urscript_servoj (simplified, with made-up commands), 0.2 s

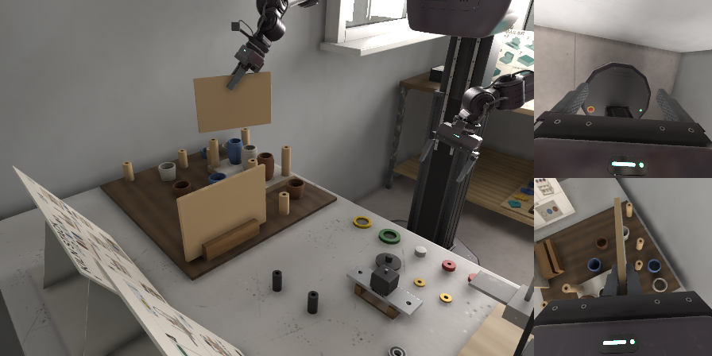R joints 37 70 -45 102 -51 -42 118, 579 -413 997, 60 -24 -76, -38 -93 0, 10. L joints -42 32 -27 124 -4 -56 49, 214 114 788, 22 -19 -96, 5 -98 20, 110. Torso joints 816. Base. Camera 1258 540 1322, -57 -66 -49, -75 66 -1
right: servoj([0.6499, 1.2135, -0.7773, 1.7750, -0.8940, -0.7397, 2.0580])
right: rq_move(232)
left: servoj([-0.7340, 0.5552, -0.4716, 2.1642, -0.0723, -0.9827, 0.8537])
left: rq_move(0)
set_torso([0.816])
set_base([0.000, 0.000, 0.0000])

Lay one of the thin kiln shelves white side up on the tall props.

right: servoj([0.6496, 1.2224, -0.7803, 1.7879, -0.8971, -0.7368, 2.0372])
right: rq_move(255)
left: servoj([-0.7358, 0.5578, -0.4732, 2.1647, -0.0678, -0.9796, 0.8523])
